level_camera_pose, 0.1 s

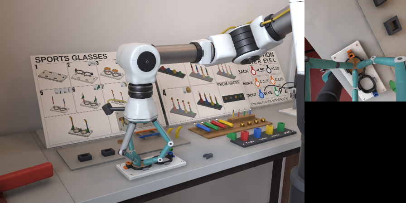R -29 377 751, 0 100 0, 50 0 86, 9, tips 0 -11 165, 9 5 166, -10 6 166. Camera 369, 0 24 97, 100 0 0
R493594438500600500550500586009t500500500i500500500m500500500

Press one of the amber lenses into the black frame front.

R492591440500600500553500585032t500483503i512507502m488507501
